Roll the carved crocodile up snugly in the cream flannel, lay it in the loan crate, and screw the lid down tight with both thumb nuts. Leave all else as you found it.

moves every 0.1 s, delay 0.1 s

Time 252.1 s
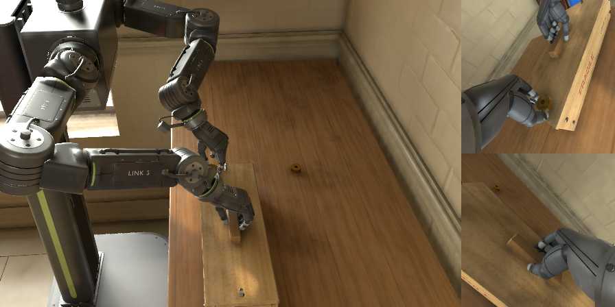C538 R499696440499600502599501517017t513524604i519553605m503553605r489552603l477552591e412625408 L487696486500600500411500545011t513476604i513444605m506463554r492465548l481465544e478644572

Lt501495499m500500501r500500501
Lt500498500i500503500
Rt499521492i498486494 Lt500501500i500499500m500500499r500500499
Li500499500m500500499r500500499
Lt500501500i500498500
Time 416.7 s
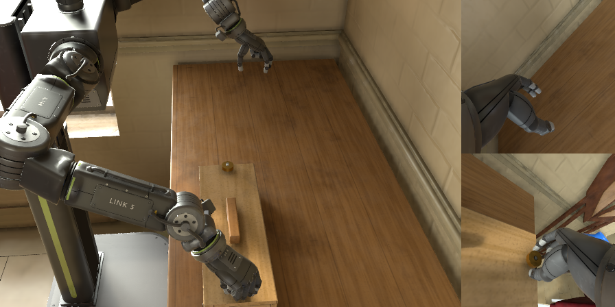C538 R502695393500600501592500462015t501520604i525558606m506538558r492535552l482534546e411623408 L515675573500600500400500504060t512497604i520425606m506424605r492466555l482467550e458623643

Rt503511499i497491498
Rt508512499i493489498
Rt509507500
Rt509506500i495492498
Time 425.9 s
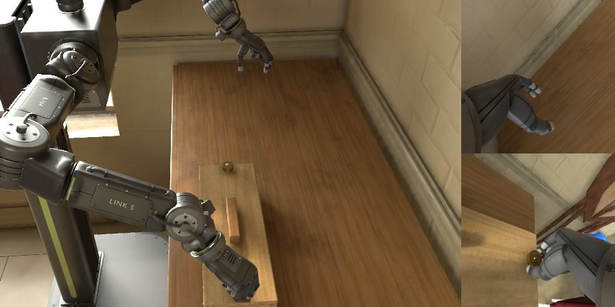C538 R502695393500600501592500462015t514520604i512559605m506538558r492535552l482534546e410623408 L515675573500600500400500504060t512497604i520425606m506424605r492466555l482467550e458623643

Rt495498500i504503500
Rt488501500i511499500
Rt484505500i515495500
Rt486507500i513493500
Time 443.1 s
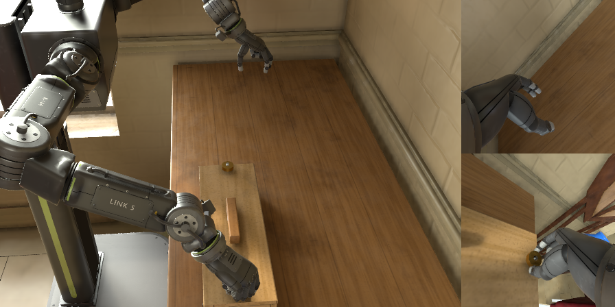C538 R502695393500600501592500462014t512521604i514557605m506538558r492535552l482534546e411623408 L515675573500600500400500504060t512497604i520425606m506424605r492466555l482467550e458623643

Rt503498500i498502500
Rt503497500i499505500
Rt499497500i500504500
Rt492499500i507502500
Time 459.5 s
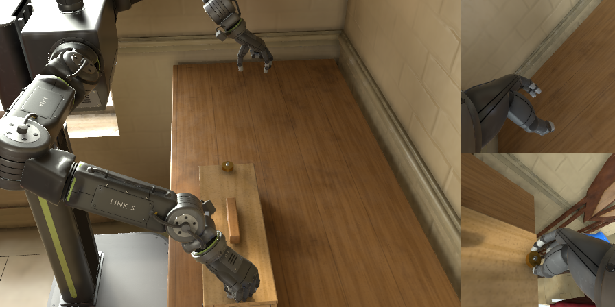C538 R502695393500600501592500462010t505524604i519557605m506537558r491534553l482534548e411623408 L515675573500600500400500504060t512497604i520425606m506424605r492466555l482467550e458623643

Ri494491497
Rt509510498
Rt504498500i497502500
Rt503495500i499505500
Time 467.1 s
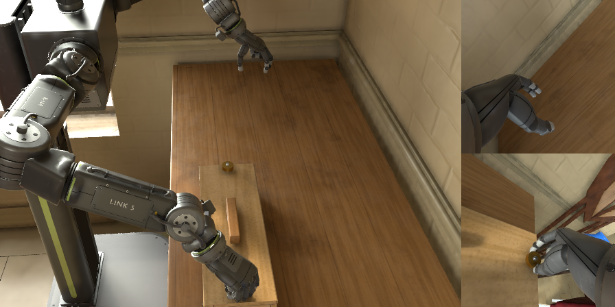C538 R502695393500600501592500462008t502526604i523556606m506537558r491534553l482534548e411623408 L515675573500600500400500504060t512497604i520425606m506424605r492466555l482467550e458623643

Rt512507498i493492497
Rt511508497i494491497
Rt510509497i495490497
Rt505499500i496500500
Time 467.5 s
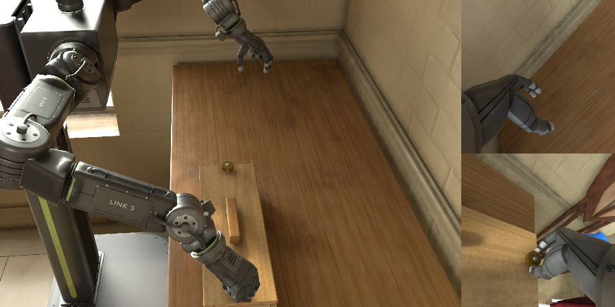C538 R502695393500600501592500462012t510522604i514558605m506537558r491534553l482534548e411623408 L515675573500600500400500504060t512497604i520425606m506424605r492466555l482467550e458623643

Rt504497500i498503500
Rt503495500i499505500
Rt499496500i502504500
Rt492499500i509501500
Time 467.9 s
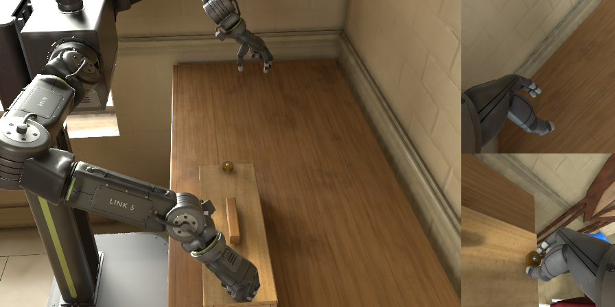C538 R502695393500600501592500462020t512517604i513563606m506537558r491534553l482534548e411623408 L515675573500600500400500504060t512497604i520425606m506424605r492466555l482467550e458623643

Rt485504500i514496500
Rt484508500i515492500
Rt490509499i508492499
Rt500510499i501491499
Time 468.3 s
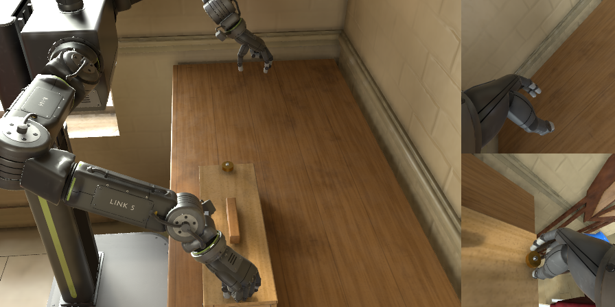C538 R502695393500600501592500462011t496523605i529556606m506537558r491534553l482534548e411623408 L515675573500600500400500504060t512497604i520425606m506424605r492466555l482467550e458623643

Rt507511499i495490498
Rt509510499i494489497
Rt508505500i494492498
Rt509504500
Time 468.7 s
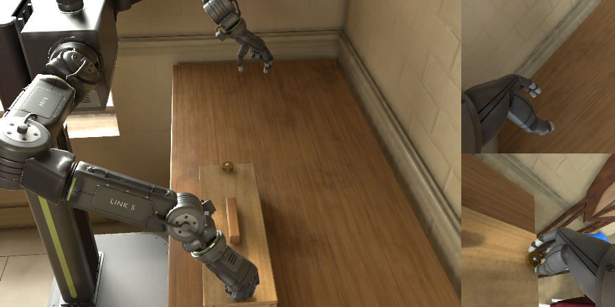C538 R502695393500600501592500462003t499529604i527552605m506537558r491534553l482534548e411623408 L515675573500600500400500504060t512497604i520425606m506424605r492466555l482467550e458623643

Rt510504500i493493498
Rt510505499i492493497
Rt511505498i492493497
Rt511507498i493492497
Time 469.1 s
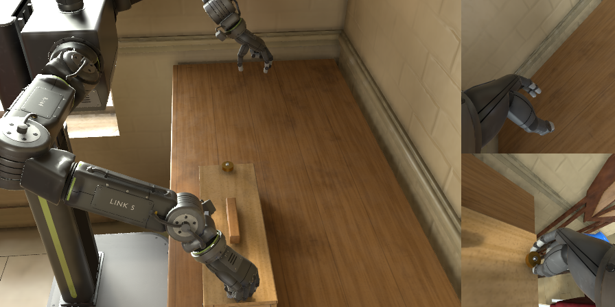C538 R502695393500600501592500462010t505524604i520557606m506537558r491534553l482534548e411623408 L515675573500600500400500504060t512497604i520425606m506424605r492466555l482467550e458623643

Rt511508497i494491497
Rt510509497i495490497
hold
Rt504498500i497502500
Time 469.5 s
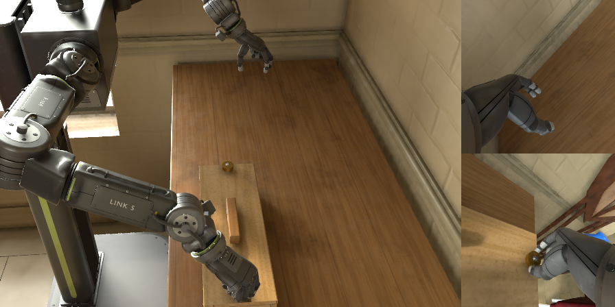C538 R502695393500600501592500462013t511522604i514558605m506537558r491534553l482534548e411623408 L515675573500600500400500504060t512497604i520425606m506424605r492466555l482467550e458623643

Rt503495500i498505500
Rt502495500i499505500
Rt495498500i505502500
Rt487502500i512498500
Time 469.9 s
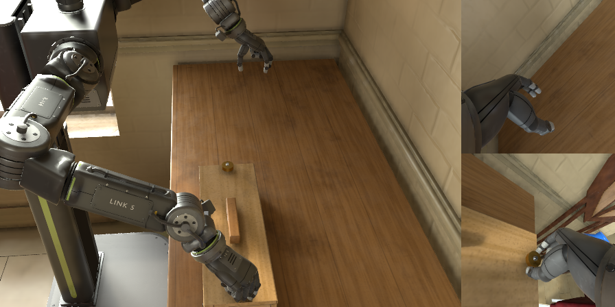C538 R502695393500600501592500462020t512517604i513562605m506537558r491534553l482534548e411623408 L515675573500600500400500504060t512497604i520425606m506424605r492466555l482467550e458623643

Rt484507500i516494500
Rt488509500i512492500
Rt496509499i504492499
Rt505510499i497490498
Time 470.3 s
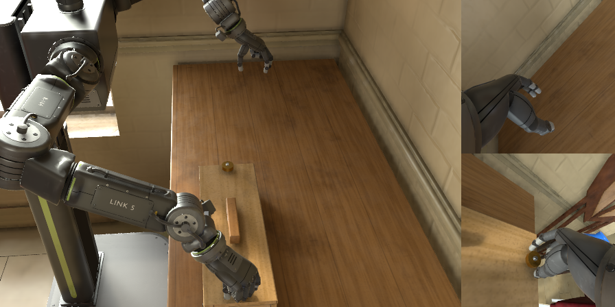C538 R502695393500600501592500462008t496525604i529555605m506537558r491534553l482534548e411623408 L515675573500600500400500504060t512497604i520425606m506424605r492466555l482467550e458623643

Rt508511499i493489497
Rt509506500i494492498
Rt508504500
Rt509504500i494493498
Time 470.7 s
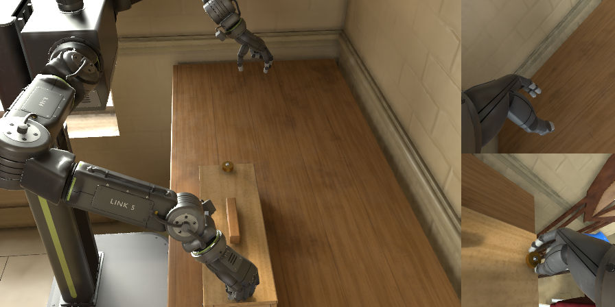C538 R502695393500600501592500462003t499529604i526553605m506537558r491534553l482534548e411623408 L515675573500600500400500504060t512497604i520425606m506424605r492466555l482467550e458623643

Rt510504499i493493497
Rt511504498i492494497
Rt512505498i492493497
Rt513506498i492493497
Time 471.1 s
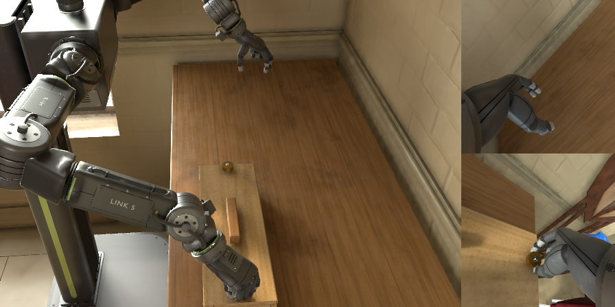C538 R502695393500600501593500462008t502525603i521556605m506537558r491534553l482534548e411623408 L515675573500600500400500504060t512497604i520425606m506424605r492466555l482467550e458623643

Rt514507498
Ri495491497
Rt509497501i497502500
Rt507493501i498505501
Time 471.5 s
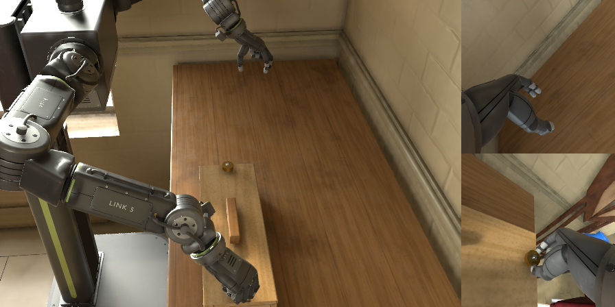C538 R502695392500600501592500462012t509523604i513558605m506537558r491534553l482534548e411623408 L515674573500600500400500504060t512497604i520425606m506424605r492466555l482467550e458623643

Rt507492501i499506501
Rt500496500i503504500
Rt491500500i510500500
Rt484505500i515495500
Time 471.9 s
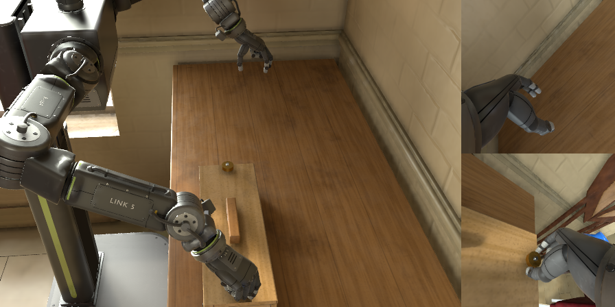C538 R502695393500600501592500462019t507518604i519562606m506537558r491534553l482534548e411623408 L515675573500600500400500504060t512497604i520425606m506424605r492466555l482467550e458623643

Rt485508500i514492500
Rt492509500i507492500
Rt501510500i499491499
Rt508511499i494489497
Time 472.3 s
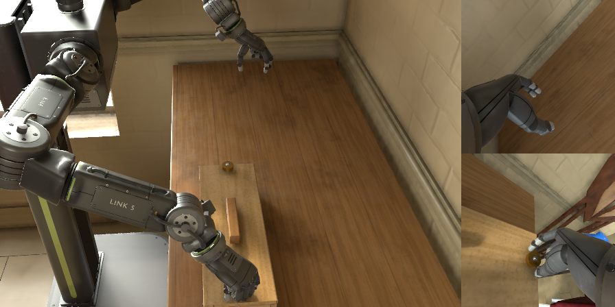C538 R502695393500600501592500462006t496527605i528553605m506537558r491534553l482534548e411623408 L515675573500600500400500504060t512497604i520425606m506424605r492466555l482467550e458623643

Rt509510499i494490497
Rt509505500i495493498
Rt509505500i494493498
Rt509504499i493494498
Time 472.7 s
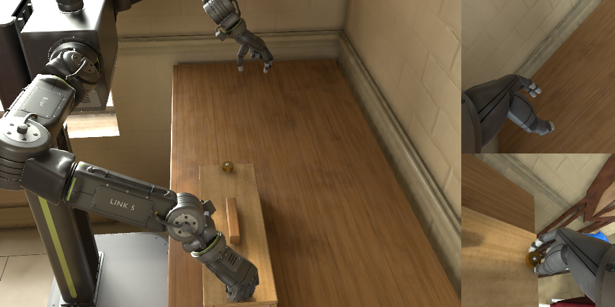C538 R502695393500600501592500462004t500528604i526553605m506537558r491534553l482534548e411623408 L515675573500600500400500504060t512497604i520425606m506424605r492466555l482467550e458623643

Rt511504498i493494497
Rt512505498i492494497
Rt513506498i492493497
Rt514506498i493493497
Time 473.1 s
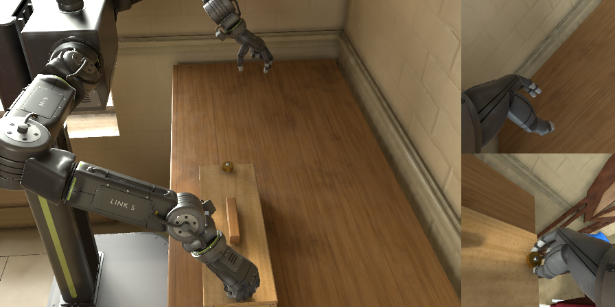C538 R502695393500600501593500462009t502525603i518556605m506537558r491534553l482534548e411623408 L515675573500600500400500504060t512497604i520425606m506424605r492466555l482467550e458623643

Rt514507498i494492497
hold
Rt509504499i499495499
Rt507496501i499503501
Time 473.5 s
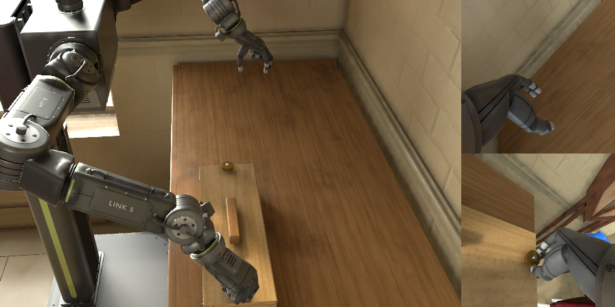C538 R502696392500600501592500462010t507524603i513556605m506537558r491534553l482534548e410623408 L515674573500600500400500504060t512497604i520425606m506424605r492466555l482467550e458623643

Rt507492501i499507501
hold
Rt503497500i500504500
Rt499499500i501501500
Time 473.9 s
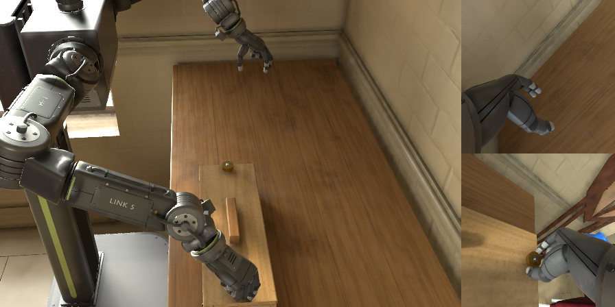C538 R502695393500600501592500462020t514517604i512563606m506537558r491534553l482534548e411623408 L515675573500600500400500504060t512497604i520425606m506424605r492466555l482467550e458623643

hold
Rt501500500i499500500
Rt501500500i500499500m500500502r500500501
Rt500499501m500500504r500500502l501499502
hold
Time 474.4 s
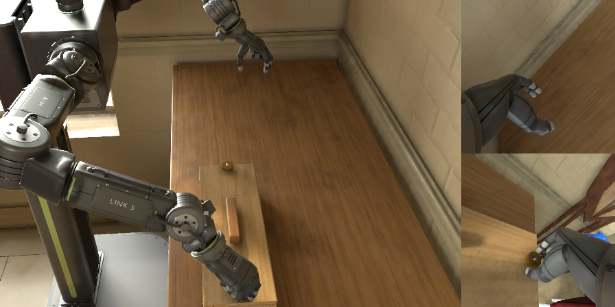C538 R502695393500600501592500462020t513517604i512562606m506537560r492534554l482534548e411623408 L515675573500600500400500504060t512497604i520425606m506424605r492466555l482467550e458623643

Rt499498500i500502500
R499500501
hold
Rt500499500
R499500501
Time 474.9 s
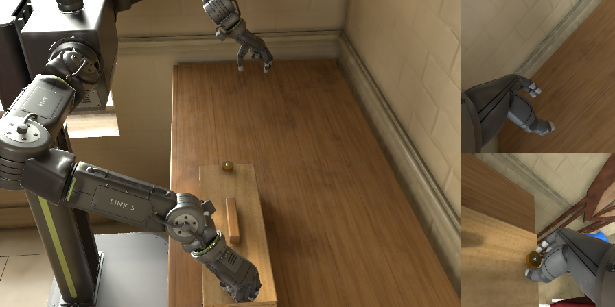C538 R502696393500600501592500462024t513514604i512564606m506537562r492534555l482533550e411623408 L515675573500600500400500504060t512497604i520425606m506424605r492466555l482467550e458623643

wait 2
R499500501
hold
R499500501
R499500501
R499500501
R499500501
R499501501
hold
R499499501
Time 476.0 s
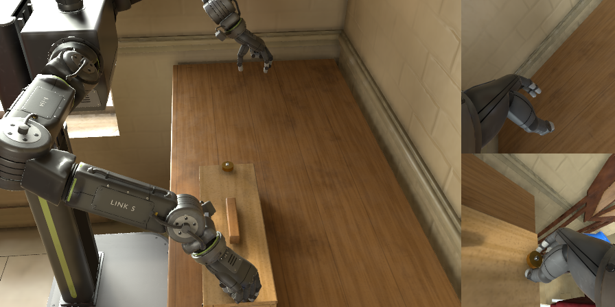C538 R502696393500600501592500462024t513514604i513564605m506537562r492534555l482533550e411623408 L515675573500600500400500504060t512497604i520425606m506424605r492466555l482467550e458623643

Ri501500500
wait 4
Rt500501500
Rt500505500i500495500
hold
Rt500505500i500495500
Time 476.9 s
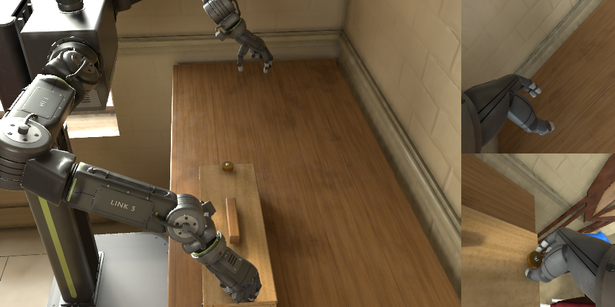C538 R502696393500600501592500462019t513517604i513561606m506537562r492534555l482533550e411623408 L515675573500600500400500504060t512497604i520425606m506424605r492466555l482467550e458623643

Rt500504500i500495500
Rt500504500i500495500
Rt500499500i500494500
Rt500501500i500498500
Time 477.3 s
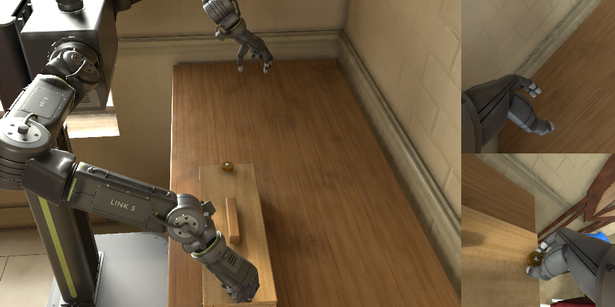C538 R502696393500600501592500462016t513519605i513558606m506537562r492534555l482533550e411623408 L515675573500600500400500504060t512497604i520425606m506424605r492466555l482467550e458623643

R499500501t500507499i500493498r500500499
Rt501512497i501488496m500500497r500500497l500500498
R499501501t501515496i502486495
Ri502487496
R499500501i502486496m500500497r500500498l501500498
Rr500500498
Rm500500497r500500498l501500498
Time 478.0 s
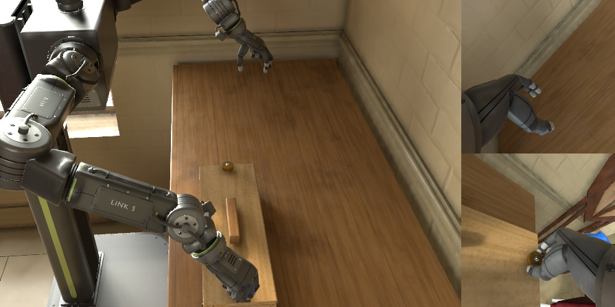C538 R502696393500600501592500462013t513521604i512556605m506537557r492534552l482533547e411623408 L515675573500600500400500504060t512497604i520425606m506424605r492466555l482467550e458623643

hold
R499501501m500500498r500500498l500500498
hold
Rm500500498r500501498l500500498
R499500501
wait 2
R499501501m500501499r500501499l500501500
hold
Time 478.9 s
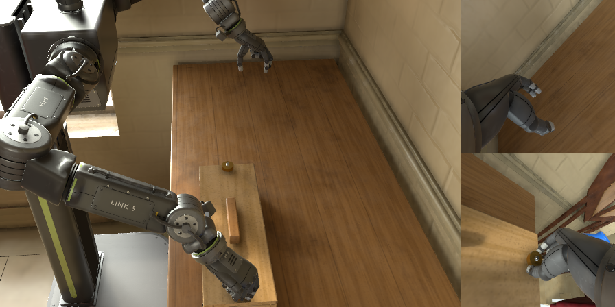C538 R502696393500600501592500462014t513521604i512556605m506538553r492535548l482534543e411623408 L515675573500600500400500504060t512497604i520425606m506424605r492466555l482467550e458623643

hold
R499499501
hold
Rr499501499l500501499
hold
Rt501511497i502489497r500501499
Rt500504499i500496499r501500500
Rt500499500i500501500l500499501
Rt500499500i500501500r500499501
Rt500498500i500502500
Rt500498500i500502500
Rt500495500i500505500m500500501r500500501
Rt500491500i500511500m500499504l501499502
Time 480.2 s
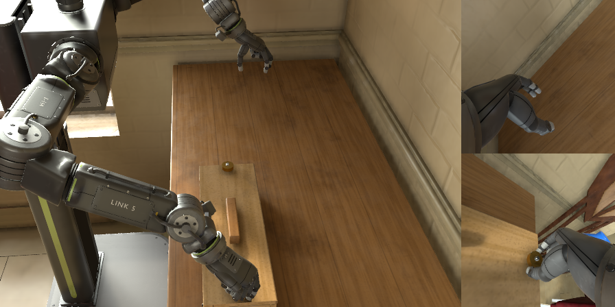C538 R502696393500600501592500462019t513517604i512560605m506538553r492535548l481534543e411623408 L515675573500600500400500504060t512497604i520425606m506424605r492466555l482467550e458623643

Ri501512500m500498506r500499505l501499504
Ri501510500m499499506
Rt500499500i500503500m499500505r500499503
Ri500498500r500500502l500500501
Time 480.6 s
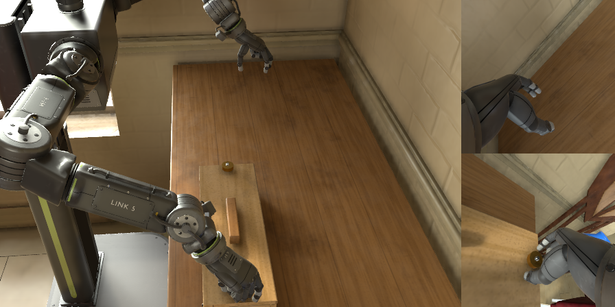C538 R502696393500600501592500462032t512510604i513572605m505537561r492534553l482533547e411623408 L515675573500600500400500504060t512497604i520425606m506424605r492466555l482467550e458623643

Rm500500502l500500501
Rr500500502l500500501
Ri500499500m500500501l500500501
R499497500500498500500r500500502l500500501
R499494500500496500500l500500501
R499489501500493500500
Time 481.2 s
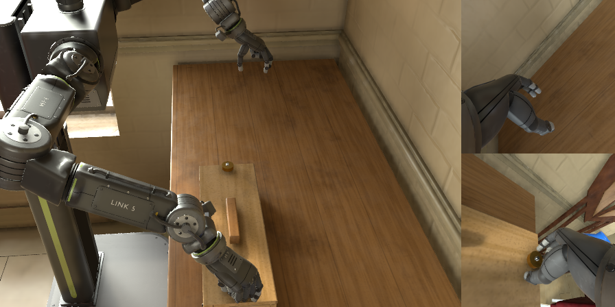C538 R502696393500600501593501463030t512510604i513569605m505537562r492534555l482533549e411623408 L515675573500600500400500504060t512497604i520425606m506424605r492466555l482467550e458623643

R499486501500491500500l500500501
R498484502500489500500
R498484502500488500500
R499488502500491499500
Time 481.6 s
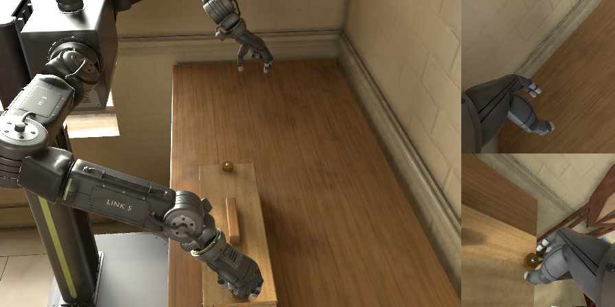C538 R502692393499600501596501472030t512510604i513569605m505537562r492534556l482533550e409622408 L515675573500600500400500504060t512497604i520425606m506424605r492466555l482467550e458623643

hold
hold
R499498501
hold
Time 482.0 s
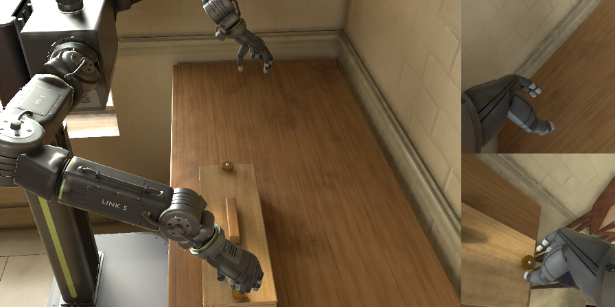C538 R502690393500600501598500478030t512510604i513569605m505537562r492534556l482533550e409622408 L515675573500600500400500504060t512497604i520425606m506424605r492466555l482467550e458623643

hold
Rt500499500
Rt500495501i501505501m500500508
Rt500488501i504509501m499509527
Rt500483500i505516500m499534540
Rt500485498i505515498m500545533
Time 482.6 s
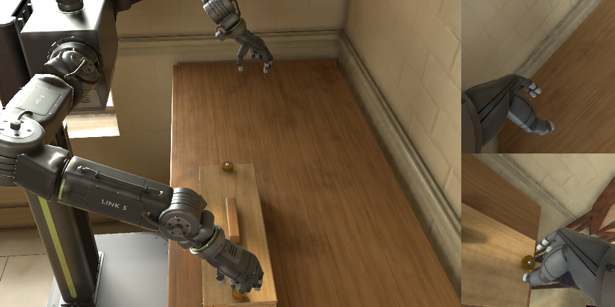C538 R502690393500600501598500478043t512502605i515576606m504540581r492534556l482533550e409621408 L515675573500600500400500504060t512497604i520425606m506424605r492466555l482467550e458623643

Ri504510498m501542515
Rm501524502
Rm501511499
hold
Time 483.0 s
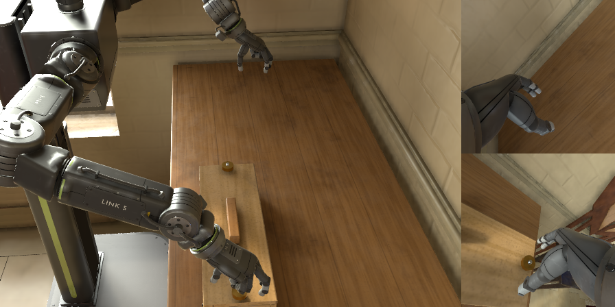C538 R502690393500600501598500478080t512490603i520589604m505588605r492534556l482533550e409621408 L515675573500600500400500504060t512497604i520425606m506424605r492466555l482467550e458623643

hold
R499501501t500509501i500495501m500494500
R499503501t500514501i500489501m500489500
R498505500t500514501i500487501m500488500
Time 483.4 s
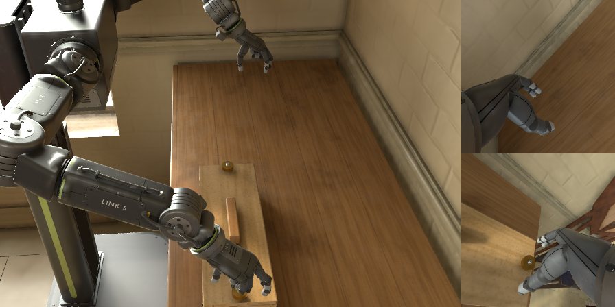C538 R502690393500600501598500478073t512498605i520583606m505583605r492534556l482533550e409622408 L515675573500600500400500504060t512497604i520425606m506424605r492466555l482467550e458623643

R498505500t500511500i500489500m500488500
R498506500499500501500t500505500i500489500m500488500
R499506500t500506500i500491500m500495500
R499506499t500505500i500496500m500495500
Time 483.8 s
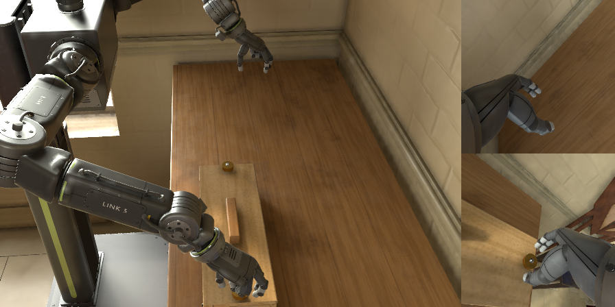C538 R502693393499600500598501478047t512509605i520568606m505570605r492534556l482533550e410622408 L515675573500600500400500504060t512497604i520425606m506424605r492466555l482467550e458623643

R498506499t500503500m500499500
R498506499t501510499i500496499m500494499r500500498l501500499
R498505500t500501500i500499500m500499500r499500500l501500500
Rt500508499i500495499m500495499r500500499l500500499
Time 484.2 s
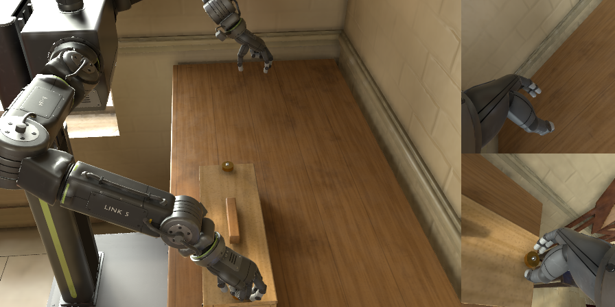C538 R502695393499600500598501478037t513516604i520565605m505566605r492534555l482533550e410623408 L515675573500600500400500504060t512497604i520425606m506424605r492466555l482467550e458623643

Rt500496500i500501500m500501500r500500501l500500501
hold
Rm500502501
Rt500498500
